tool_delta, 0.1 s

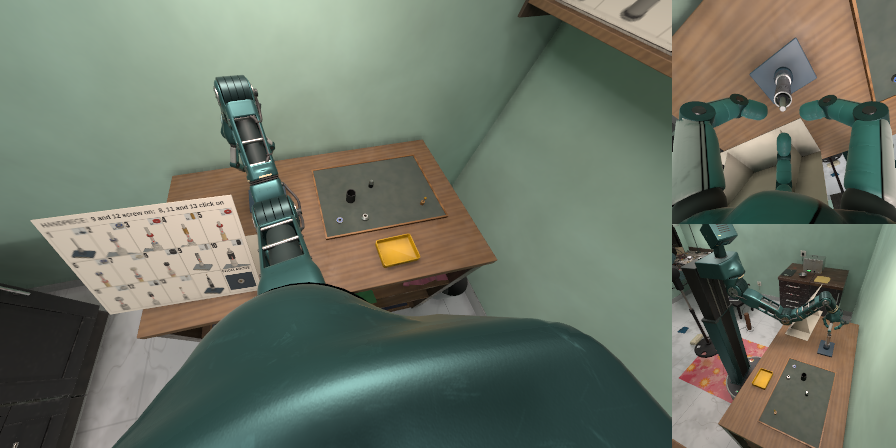R -251 486 515, 0 100 0, 64 0 -77, 41, tips 0 -29 136, 24 14 136, -25 14 137. Base. Camera 1493, 0 86 52, 100 0 0

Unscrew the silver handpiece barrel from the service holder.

R500500505500500500499t500500500i500500500m500500500 B500500500
